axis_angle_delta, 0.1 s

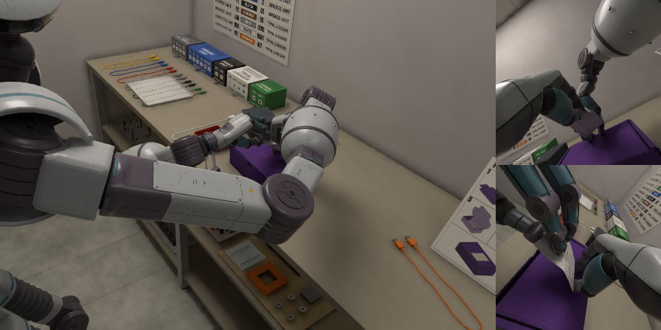R 819 -10 945, 1 -1 -100, 10 99 -1, 20, tips 21 37 153, 30 78 155, 6 78 155. L 728 -21 1030, 87 -3 -50, -50 1 -87, 0, tips 21 -50 153, 30 -65 154, 6 -65 155. Base. Camera 11 -875 1697, 50 65 -57, 81 -58 6

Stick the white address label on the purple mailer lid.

right position: 0.1 -0.1 -1.0; rotation: -0.95 0.25 -0.20 0.8; gripper: 2.3; thumb: 0.0 0.1 0.1; index: 0.0 0.6 0.1; middle: 0.0 0.1 0.1
left position: 0.3 0.0 0.5; rotation: -0.16 0.98 0.12 0.1; thumb: 0.2 -0.6 -0.2; index: -0.1 0.5 -0.2; middle: 0.0 0.2 -0.1
base: 0.0 0.0 0.0
